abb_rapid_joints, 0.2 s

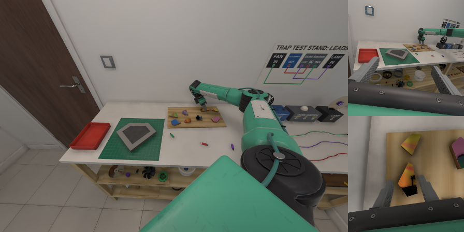R joints 71 65 -82 66 -118 91 119, 573 -704 893, -20 -41 -89, -90 45 0, 53. L joints -12 34 51 125 127 -87 136, 364 391 1134, 43 -90 -7, -90 -43 2, 110. Torso joints 655. Base. Head -37 41. Camera 121 -52 1454, 60 -46 -66, -61 -79 0
T_ROB_R: MoveAbsJ [70.9,64.7,-81.7,65.7,-117.6,91.2,119.5], vmax, fine, tool0;
T_ROB_R: g_MoveTo 52.7;
T_ROB_L: MoveAbsJ [-11.7,34.2,50.9,124.9,126.8,-86.9,136.4], vmax, fine, tool0;
T_ROB_L: g_MoveTo 110.0;
Set_torso [655.2];
Set_base [0.0,0.0,0.0];
Set_head [-37.4,40.9];

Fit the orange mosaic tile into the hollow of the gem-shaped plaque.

T_ROB_R: MoveAbsJ [70.1,64.4,-81.8,65.0,-117.7,90.0,119.3], vmax, fine, tool0;
